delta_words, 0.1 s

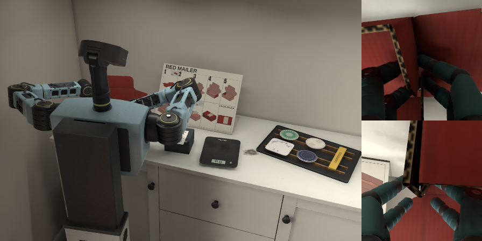R -211 981 1694, 7 57 82, -100 7 4, 26, tips 18 -21 131, 19 22 131, -19 21 131, -19 -21 131. L -441 1041 1686, 1 100 8, -99 0 16, 0, tips 19 0 127, 19 -14 127, -19 -6 129, -19 7 130. Base. Camera 1056, 1 51 86, 100 -1 0

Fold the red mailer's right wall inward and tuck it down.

R down 1 away 1 tipaway 0 close 15i500495499m500500500r500499500 L left 2 down 3 tipaway 0t500487493i500515494m500529481r500469480 B500500500
